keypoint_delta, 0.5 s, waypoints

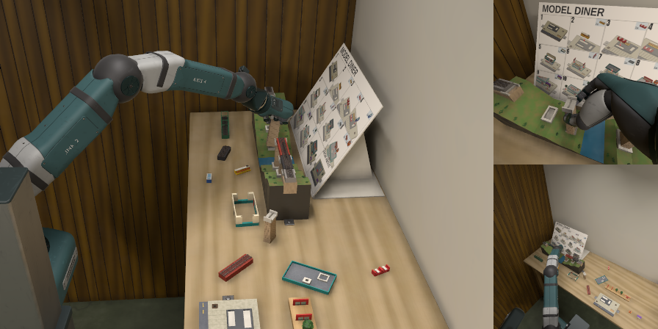R 86 760 1423, -8 80 59, 100 8 3, 12, tips 16 28 124, 15 65 125, 7 45 63. Base. Camera 867, 0 54 84, 100 -1 0

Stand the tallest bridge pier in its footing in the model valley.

R494502489522495511500491511t500509498i501491498m500500500 B500500500
